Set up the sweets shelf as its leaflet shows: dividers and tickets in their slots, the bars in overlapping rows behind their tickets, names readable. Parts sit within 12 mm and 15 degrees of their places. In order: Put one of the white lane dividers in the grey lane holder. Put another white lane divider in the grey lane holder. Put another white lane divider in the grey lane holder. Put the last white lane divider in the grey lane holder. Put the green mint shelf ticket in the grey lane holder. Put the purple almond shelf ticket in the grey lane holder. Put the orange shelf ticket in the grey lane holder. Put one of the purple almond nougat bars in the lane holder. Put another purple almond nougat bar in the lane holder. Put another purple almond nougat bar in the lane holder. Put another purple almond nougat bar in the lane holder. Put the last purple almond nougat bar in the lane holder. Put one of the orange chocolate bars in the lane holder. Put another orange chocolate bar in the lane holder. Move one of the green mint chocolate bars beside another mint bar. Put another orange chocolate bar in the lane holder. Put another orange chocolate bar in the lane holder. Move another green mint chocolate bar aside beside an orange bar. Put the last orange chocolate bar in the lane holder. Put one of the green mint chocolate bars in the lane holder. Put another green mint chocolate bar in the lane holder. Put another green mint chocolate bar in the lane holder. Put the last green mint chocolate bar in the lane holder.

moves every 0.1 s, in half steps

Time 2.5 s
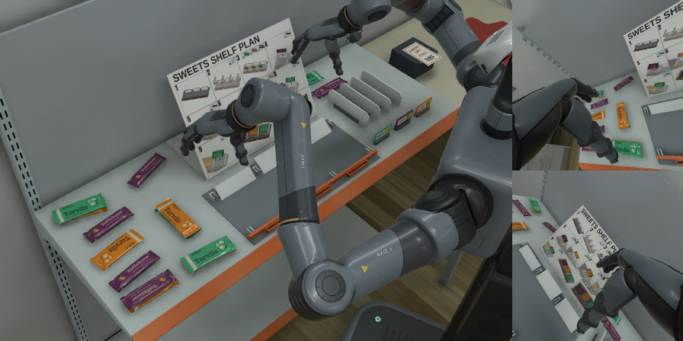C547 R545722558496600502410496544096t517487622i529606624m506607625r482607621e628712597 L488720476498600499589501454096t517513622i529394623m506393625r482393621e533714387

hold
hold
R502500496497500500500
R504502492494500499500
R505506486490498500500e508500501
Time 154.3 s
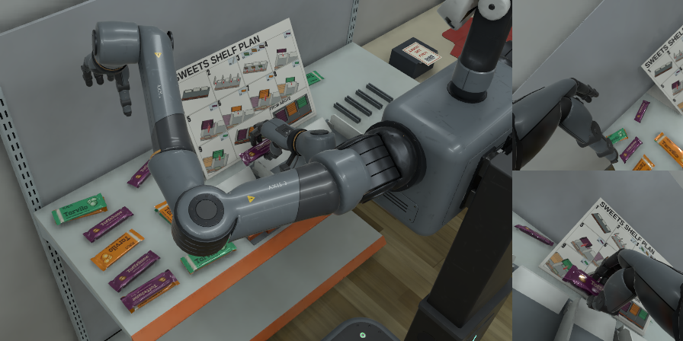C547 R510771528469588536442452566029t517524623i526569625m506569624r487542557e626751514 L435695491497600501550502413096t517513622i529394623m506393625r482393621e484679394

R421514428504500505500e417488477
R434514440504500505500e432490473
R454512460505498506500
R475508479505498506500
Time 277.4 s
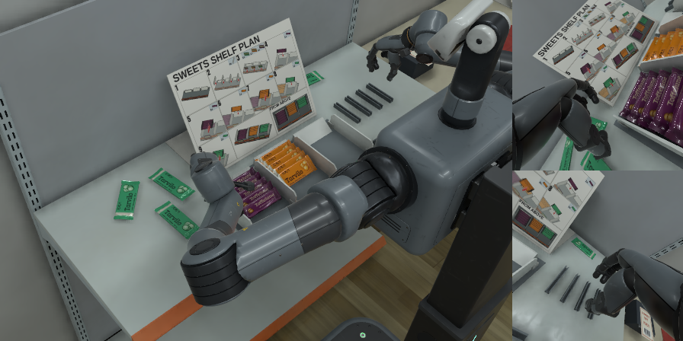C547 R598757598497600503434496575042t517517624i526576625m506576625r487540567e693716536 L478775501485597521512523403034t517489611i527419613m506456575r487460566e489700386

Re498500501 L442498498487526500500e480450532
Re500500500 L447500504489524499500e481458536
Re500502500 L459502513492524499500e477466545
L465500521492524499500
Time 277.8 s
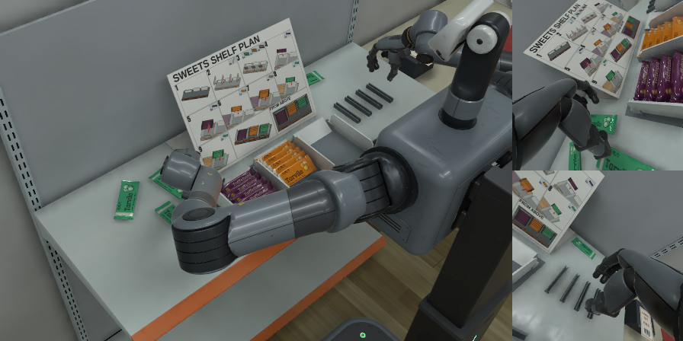C547 R599757598497600503434496575042t517517624i526576625m506576625r487540567e693716536 L466775502489598516492515402034t517489611i527419613m506456575r487460566e484691394

L468500524489524499500
L470500527489524499500
L471500528490526498500
L461506537487534497500
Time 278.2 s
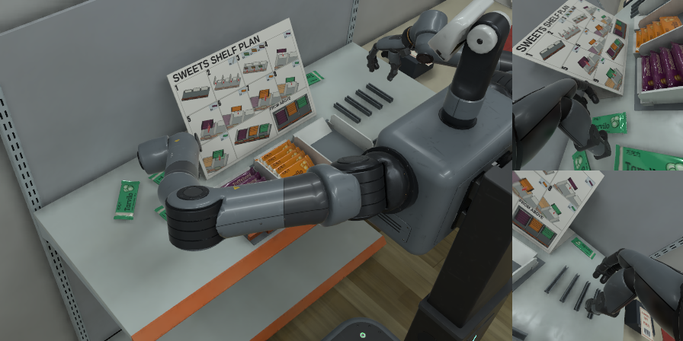C547 R599757598497600503434496575042t517517624i526576625m506576625r487540567e693716536 L458775507493599510473508404034t517489611i527419613m506456575r487460566e480690405

L451514550485546494500
L460526546487544493500
L477534529491532495500
L489526509495518497500
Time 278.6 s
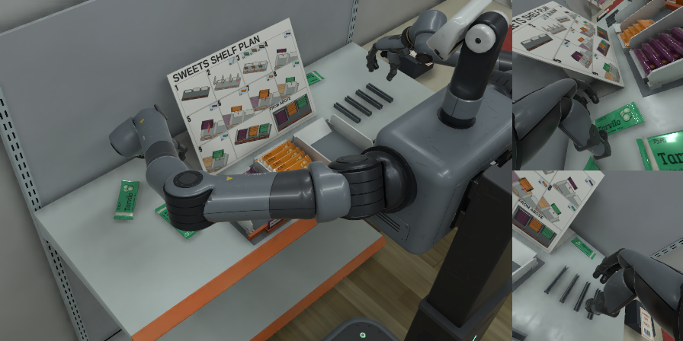C547 R598757599497600503434496575042t517517624i526576625m506576625r487540567e693716536 L451780515499600503449502414034t517489611i527419613m506456575r487460566e477702424

L499510498
hold
hold
hold
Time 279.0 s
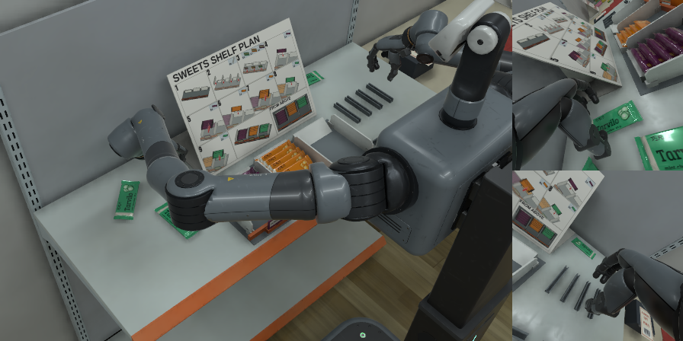C547 R599757598497600503434496575042t517517624i526576625m506576625r487540567e693716536 L451782514500600503446502416034t517489611i527419613m506456575r487460566e477703426

hold
L501520502
L503540500498502501500
L503548500
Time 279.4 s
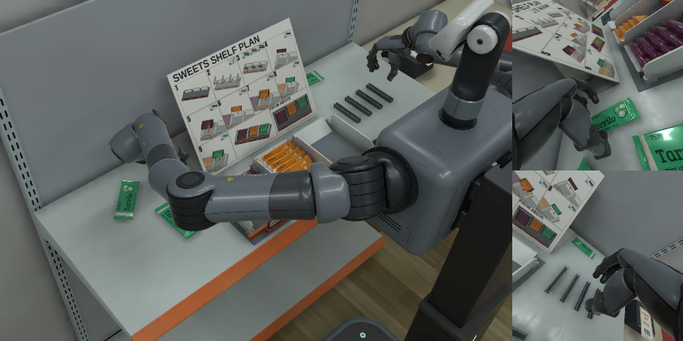C547 R599757598497600503434496575042t517517624i526576625m506576625r487540567e693716536 L451787515499600502446501416034t517489611i527419613m506456575r487460566e477706428

L501546502
L500536500
L500522500
L499510498
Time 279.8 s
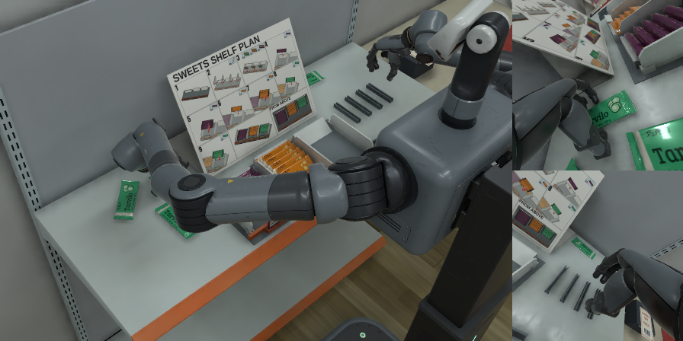C547 R599757598497600503434496575042t517517624i526576625m506576625r487540567e693716536 L451794515500600502446501416034t517489611i527419613m506456575r487460566e478710430

hold
L500502500
hold
Lt501497496i500502496
Lt501491496i500508496
L498504501t500493499i500501500
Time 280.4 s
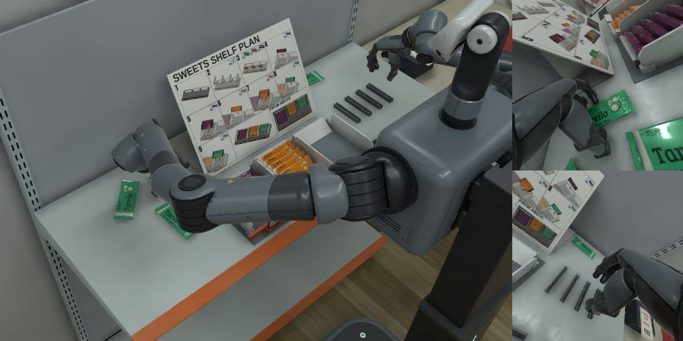C547 R599757598497600503434496575042t517517624i526576625m506576625r487540567e693716536 L451794515499600502446501416029t517485609i527423610m506456575r487460566e478711430

Lt500497499i500503499m500500499r500500499
L500500500t500497499i500504498m500500497r500500497
hold
Li500504498m500500497r500500497
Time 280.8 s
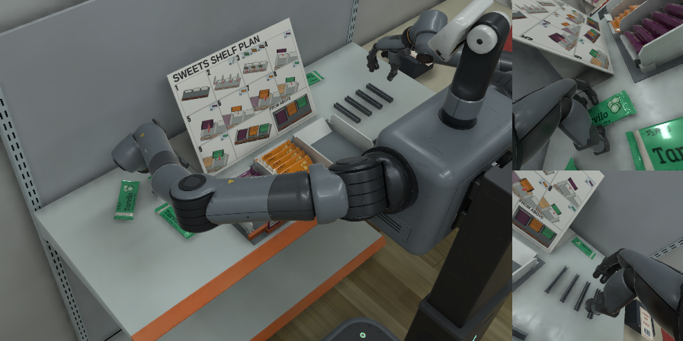C547 R599757598497600503434496575042t517517624i526576625m506576625r487540567e693716536 L451794515499600502446501416025t517482608i527425609m506456573r487460564e478711431

Lt501497499i500504499m500500497r500499498
hold
hold
L500498500t500495499i500504499m500500499r500500499
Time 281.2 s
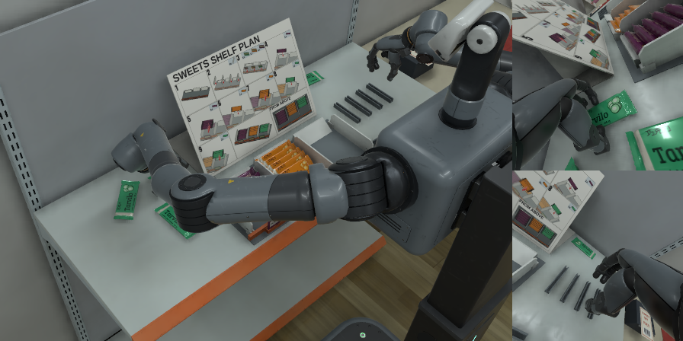C547 R599757598497600503434496575042t517517624i526576625m506576625r487540567e693716536 L451794515499600502446501416024t517482607i526426608m506456570r487459562e478711431

L501482502
L503458503t500494499i499506499m500500497r500500498
L504428502e492456478
L509410492500498500500t501493499i499507498m500500497r500499498e493444462
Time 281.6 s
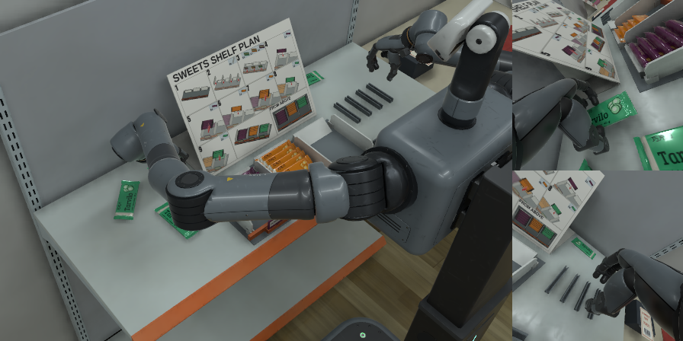C547 R599757598497600503434496575042t517517624i526576625m506576625r487540567e693716536 L451783515499600502446501416024t517481608i526426609m506456567r487459560e477706428

L530420468503490503500t501492498i499508497m500499498r500499498e498438424
L557444441505482503500e507434394
L581474429507474505500m500499498r500499498
L597492439509468505500
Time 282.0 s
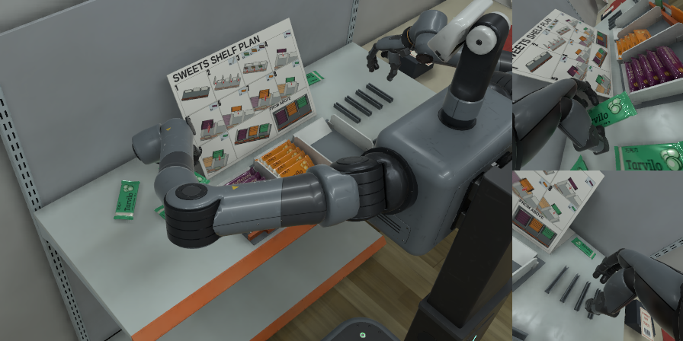C547 R599757598497600503434496575042t517517624i526576625m506576625r487540567e693716536 L462773505495600505457502410024t517481608i526426609m506455565r487458558e479692408

L591498475510472502500
L573500508508478501500e509482482
L559502525507480502500
L558500527507480502500
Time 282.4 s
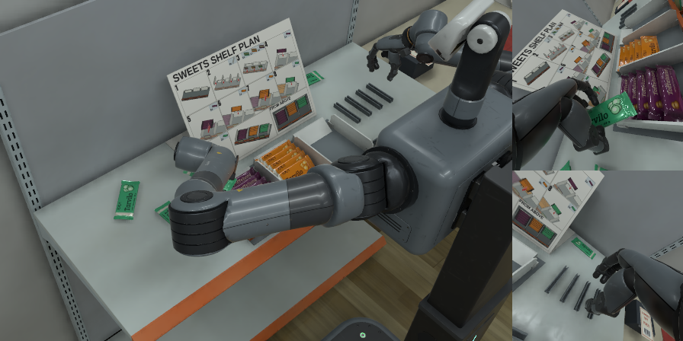C547 R599757598497600503434496575042t517517624i526576625m506576625r487540567e693716536 L479773504491599510475507403024t516481608i526426609m506455564r486457557e482687400

L565502532508478501500
L569500547510474502500
L572500560513472503500
L582500575514468504500e495604548
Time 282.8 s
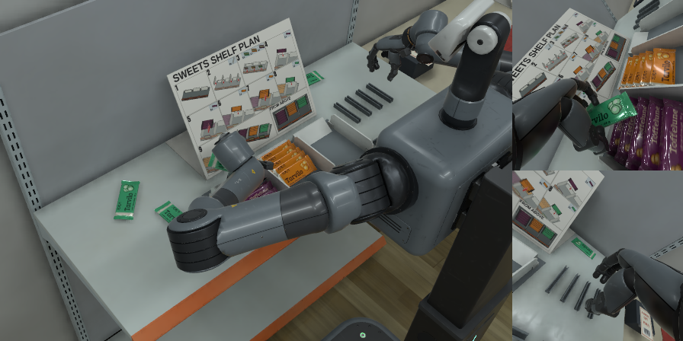C547 R599757598497600503434496575042t517517624i526576625m506576625r487540567e693716536 L494774514487598514493513401024t516481608i526426609m506455564r486457557e481701402

L592500588517464505500e504622574
L598498593518462503500e517630597
L602496590518460503500t502491498r500500499e534626614
L600496589518462503500e551612626
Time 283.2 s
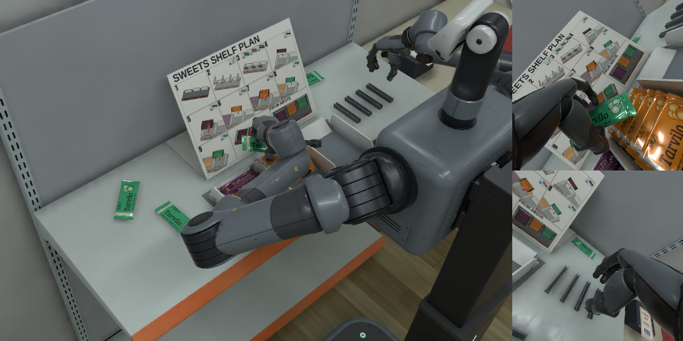C547 R599757598497600503434496575042t517517624i526576625m506576625r487540567e693716536 L518773536480595522523526406024t517481608i526426609m506455564r486457557e484727422

L599498590518462500500e569594629
L600502591518462500500e584576632
L603506589518464500500e599560628
L597506581520462499500e606544615
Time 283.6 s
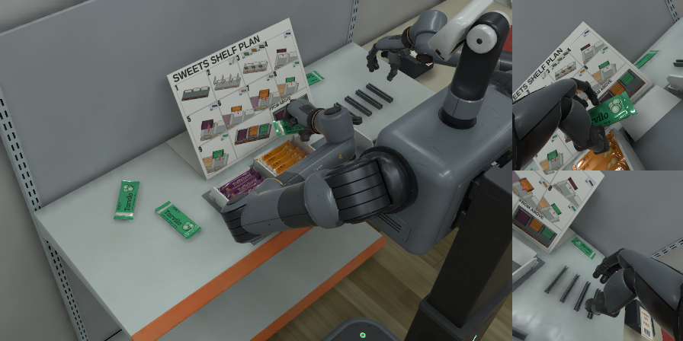C547 R599757598497600503434496575042t517517624i526576625m506576625r487540567e693716536 L539774557474592528548538421024t517481608i526426609m506455564r486457556e502745450

L585504573523460500500e609528600
L558506549520466499500
L527508524517474499500
L506508508512484498500
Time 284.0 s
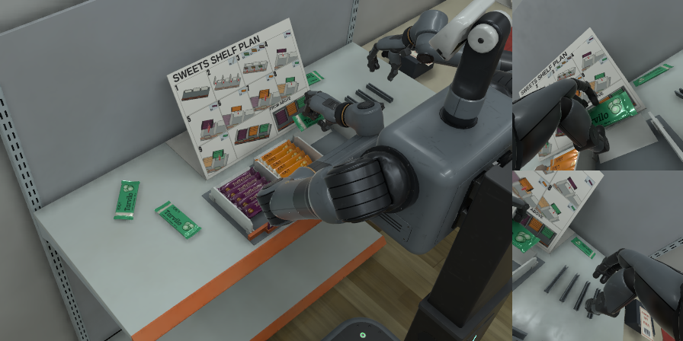C547 R599757598497600503434496575042t517517624i526576625m506576625r487540567e693716536 L549775566467588534565547441024t517481608i526426609m506455564r486457556e520749465

L501504502
L499502498
hold
L500502500
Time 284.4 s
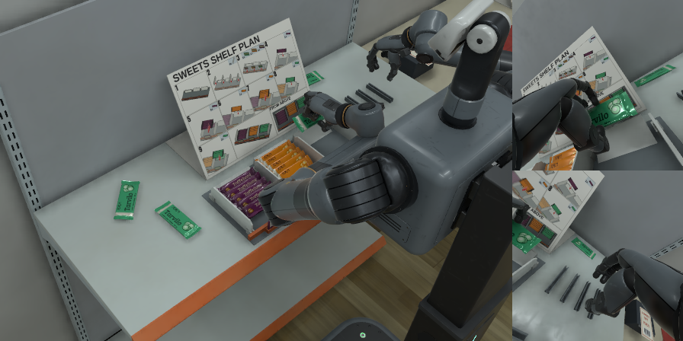C547 R599757598497600503434496575042t517517624i526576625m506576625r487540567e693716536 L549775566467588535566548442024t517481608i526426609m506455564r486457556e522750465

L501520502
L500542503502498499500
L500550503
L500548500502498499500
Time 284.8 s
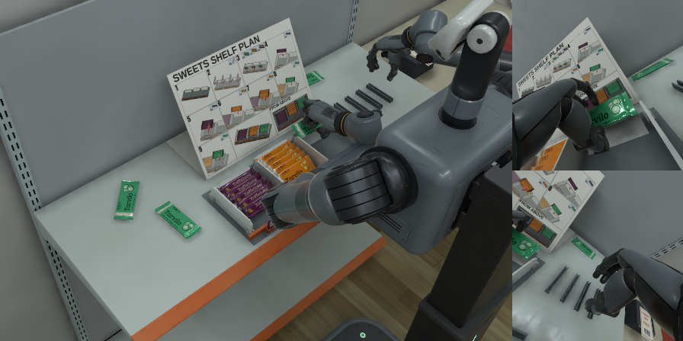C547 R599757598497600503434496575042t517517624i526576625m506576625r487540567e693716536 L549784567467588535567548443024t517481608i526426609m506455564r486457556e523751465

L500540500e504504499
L500528500
L500512500
hold
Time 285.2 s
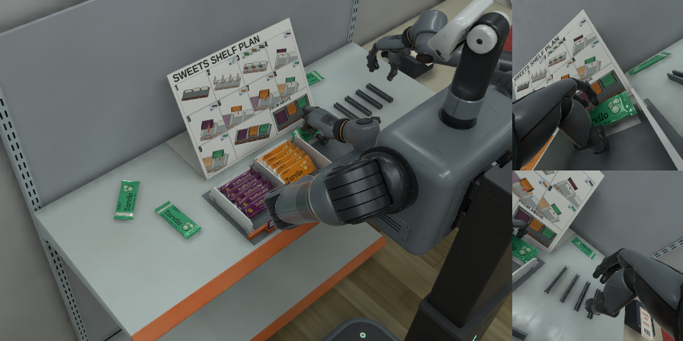C547 R599757598497600503434496575042t517517624i526576625m506576625r487540567e693716536 L549789567467588535567548443024t517481608i526426609m506455564r486457556e524752464

hold
L501500502
L503500503
hold
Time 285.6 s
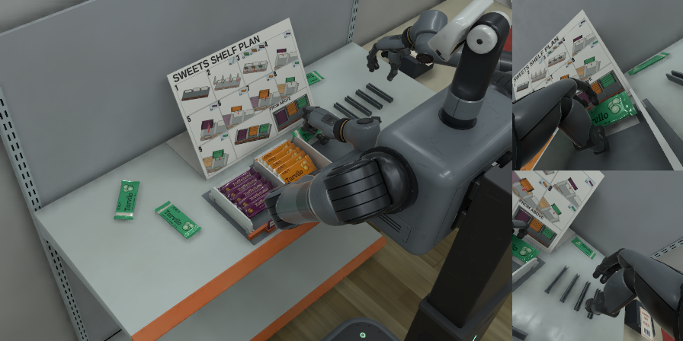C547 R599757598497600503434496575042t517517624i526576625m506576625r487540567e693716536 L550789568467588535567548443024t517481608i526426609m506455564r486457556e525752465

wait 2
L502500499t501496499i500504499
L503500497t499500500i500501500
L502500496t500501500i500499500
Lt500502500i500498500
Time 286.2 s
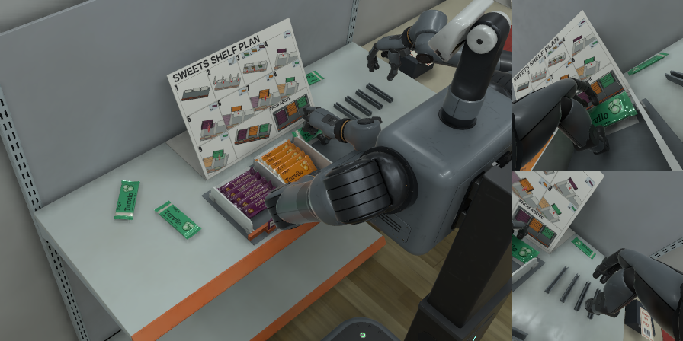C547 R599757598497600503434496575042t517517624i526576625m506576625r487540567e693716536 L550789567467588535567548443025t517481608i526426609m506455564r486457556e525752465

L502500499t500503500i500497500
L503500497t500505502i500495502m500501504r500502504
L503500497m500501505
Lm500501505r500501505
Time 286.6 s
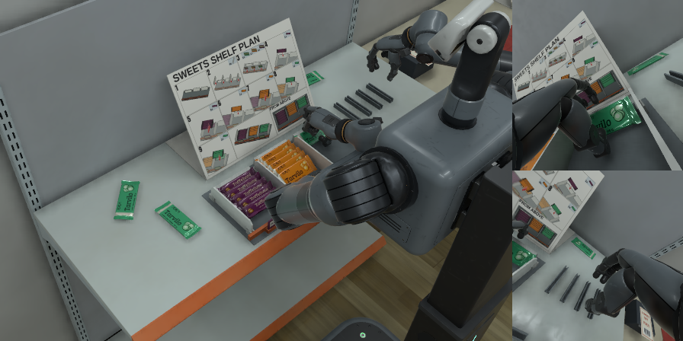C547 R599757598497600503434496575042t517517624i526576625m506576625r487540567e693716536 L551789567467588535567548443030t517485609i527422610m506455566r487458558e525752464

L502500499t500502501m500500503r500500503
Lm500500502r500500502
Lt501502501
hold
L500496500t501503502i500499502m500500501r500500501
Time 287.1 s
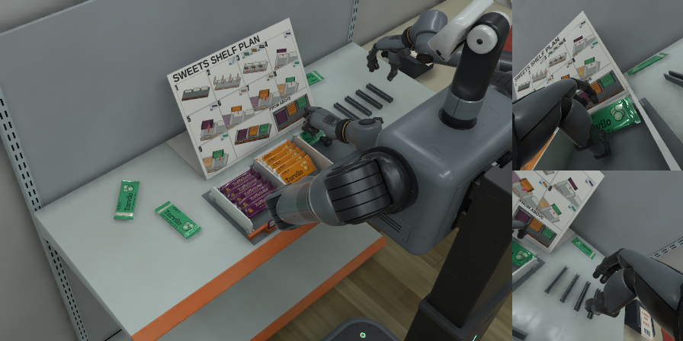C547 R599757598497600503434496575042t517517624i526576625m506576625r487540567e693716536 L551789567467588535567547443033t517487610i527420611m506456570r487459562e525752464

L507478492t500503503m500500503r500501503
L510456484t500501502m500500503r500501503
L503444482499498498500t500499500m500500503r500501503
L486444480500496497500r500500502e479494494
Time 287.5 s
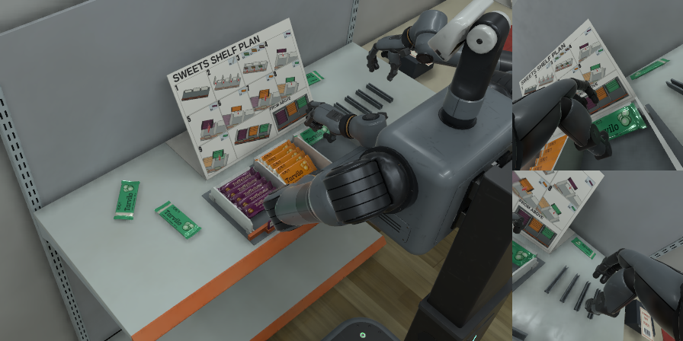C547 R599757598497600503434496575042t517517624i526576625m506576625r487540567e693716536 L552781564468588534568547443035t517490612i527419613m506456573r487460565e524752464

L454462463499490493500e463498473
L425482442496486488500m500500501e453508445
L402492427496482485500e448510426
L393494422496478485500e449506418
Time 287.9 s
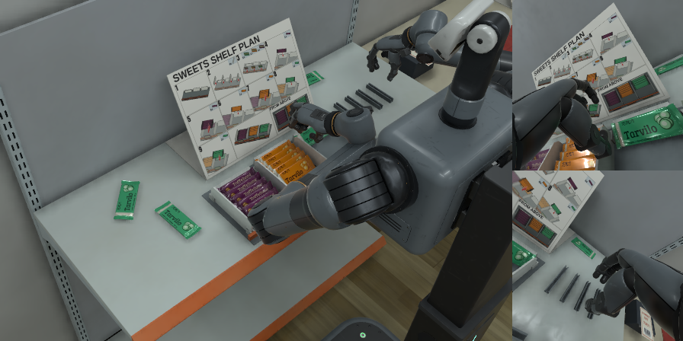C547 R599757598497600503434496575042t517517624i526576625m506576625r487540567e693716536 L538775553472591530576540449034t518489612i527419613m506456575r487460566e514753453

L394498421496478485500e456502417
L397500424494478487500e463500417
L395500428494478487500e467494421
L393498432493478488500e469488427
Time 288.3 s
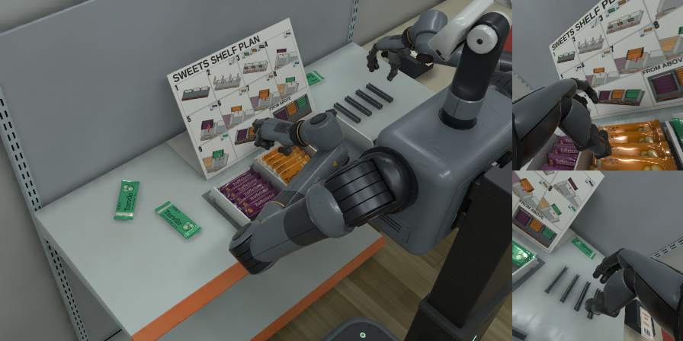C547 R599757598497600503434496575042t517517624i526576625m506576625r487540567e693716536 L515775536478595523588529462034t518489612i527419613m506456575r487460567e505753435

L390498437494478489500e474484433
L388500441494478489500e476480439
L381502445494480489500e476478445
L375500447492480491500e477474452
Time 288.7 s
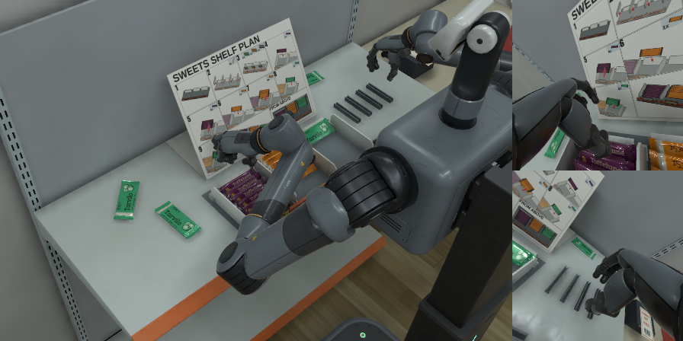C547 R599757598497600503434496575042t517517624i526576625m506576625r487540567e693716536 L490775523484597516595520475034t518489612i527419613m506456575r487460567e500748421

L375500447492480491500e479472458
L376500449492480491500e479472465
L374502453494480492500e480474478
L371502458494482492500e480474491
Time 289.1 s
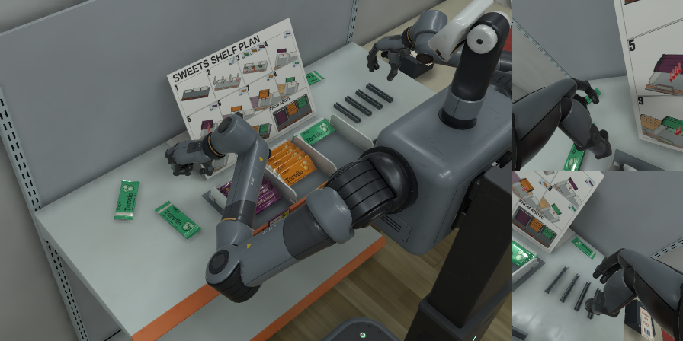C547 R599757598497600503434496575042t517517624i526576625m506576625r487540567e693716536 L466775514489599509598512486034t518489612i527419613m506456575r487460567e495742413

L370500461494482492500e478474502
L374500463494482492500e479474512
L382506469492482493500e479478525
L397514475493482495500e482482535
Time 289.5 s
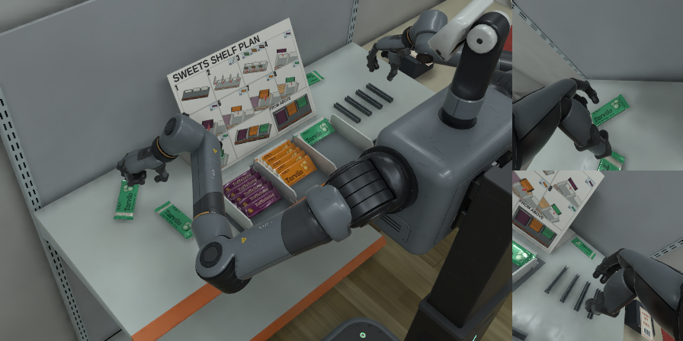C547 R599757598497600503434496575042t517517624i526576625m506576625r487540567e693716536 L435776504496600502600504501034t518489612i527419613m506456575r487460567e491737416

L435528486493484495500e491494536
L471534496495488497500e498502530
L492524499497492500500
hold
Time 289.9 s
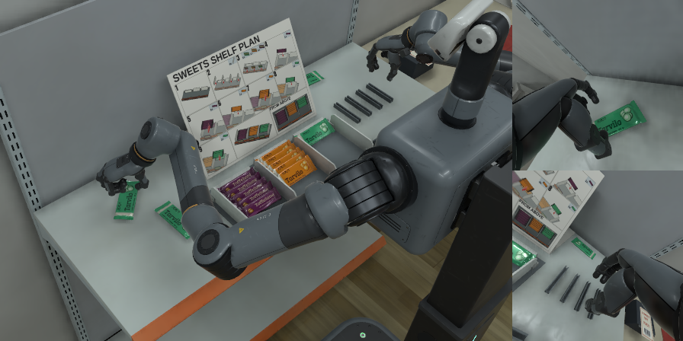C547 R599757598497600503434496575042t517517624i526576625m506576625r487540567e693716536 L425781503499600498599501511034t518489612i527419613m506456575r487460567e490736422

L502502499
hold
hold
hold
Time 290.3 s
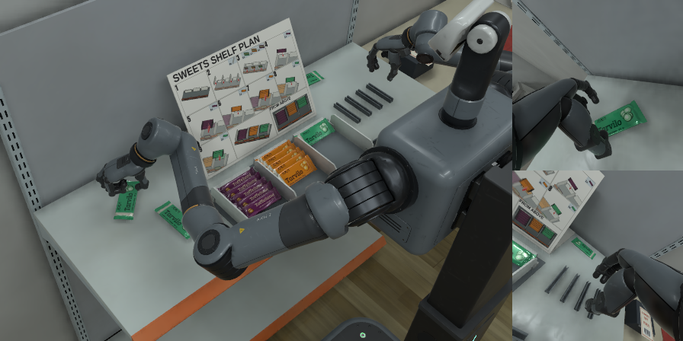C547 R599757598497600503434496575042t517517624i526576625m506576625r487540567e693716536 L425782502499600498599502511034t518489612i527419613m506456575r487460567e490737422

L503518500
L503536500
L503546500
L503544503
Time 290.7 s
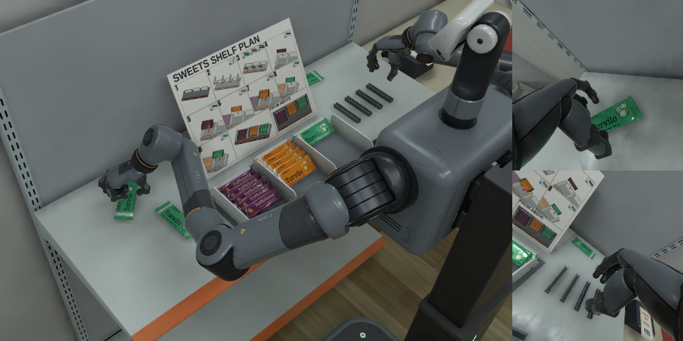C547 R599757598497600503434496575042t517517624i526576625m506576625r487540567e693716536 L426787503499600498599502511034t518489612i527419613m506456575r487460567e491739423

L501536502
L498526501
L498514501
hold
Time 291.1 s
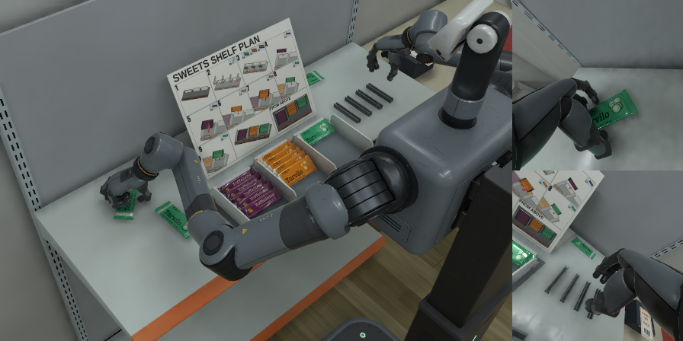C547 R599757598497600503434496575042t517517624i526576625m506576625r487540567e693716536 L426794503499600498599502511034t517489612i527419613m506456575r487460567e492740424

hold
hold
Lt500494496i500505496
Lt500489496i499511496
Lt500498500i500501500
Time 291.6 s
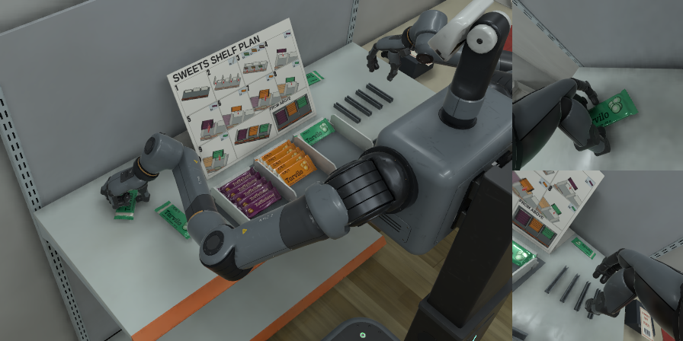C547 R599757598497600503434496575042t517517624i526576625m506576625r487540567e693716536 L426794503499600498599502511026t517483609i527425610m506456575r487460567e492740424

L500500500t500495498i500505498m500500497r500500498
Lr500500497
Lm500500497
Lm500500497r500500497
Lt501495499i500504499m500500497
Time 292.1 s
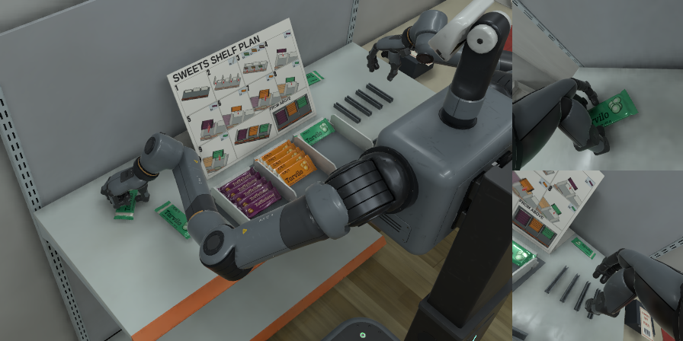C547 R599757598497600503434496575042t517517624i526576625m506576625r487540567e693716536 L426794503498600498599502511024t517482608i526426609m506456571r487460563e492740424

Li500505499m500500497r500499498
L500498500t501494499m500500497r500499498
L500480500t501493499i500506498m500500497r500499498
L500454500
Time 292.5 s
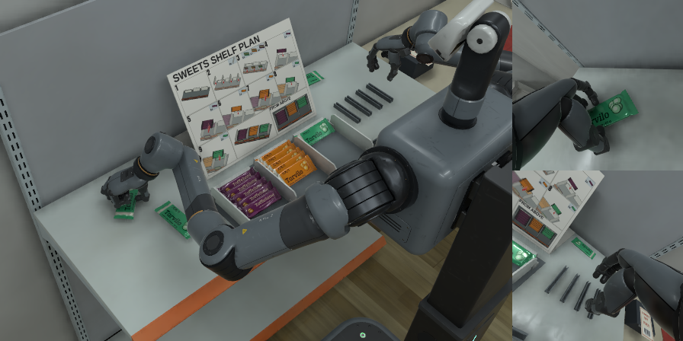C547 R599757598497600503434496575042t517517624i526576625m506576625r487540567e693716536 L426793503499600498599502511024t517481608i526426609m506456567r487459561e492740424

L502426499500502500500t501492498i499508497m500500498r500499497e484478487
L513408500500504500500e482474484
L546408509503510503500t501491498m500499498e491484474
L582422518506516508500e501496466
